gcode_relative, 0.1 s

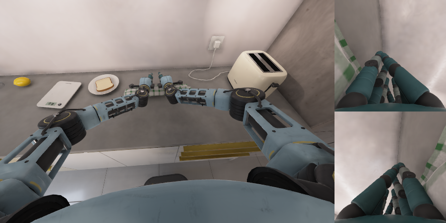R 714 -47 75, 97 15 -20, -19 -2 -98, 0, tips 18 15 132, 19 23 141, -19 10 140, -19 -12 140. L 714 43 76, 97 -15 -19, 19 -3 98, 0, tips 18 -15 132, 19 -23 141, -19 -12 140, -19 10 139. Base. Camera 125 -8 539, 56 -6 -83, -11 -99 0

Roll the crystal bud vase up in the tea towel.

T1 G91 G1 X1.6 Y0.9 Z0.0
T2 G91 G1 X1.4 Y0.3 Z0.2
